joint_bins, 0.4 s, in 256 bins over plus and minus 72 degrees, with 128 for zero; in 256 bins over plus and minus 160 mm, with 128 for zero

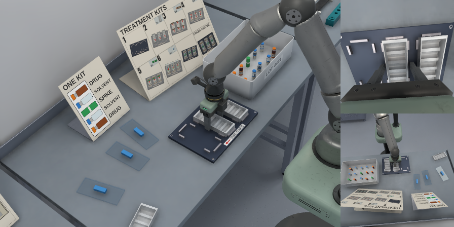R joints -4 28 15 120 -12 33 25, 458 120 31, 0 0 -100, 3 -100 0, 70. Torso joints 525. Camera -238 1083 1312, 48 -50 -72, -77 -64 -6

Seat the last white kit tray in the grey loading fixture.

128 122 130 127 131 135 128 181 128
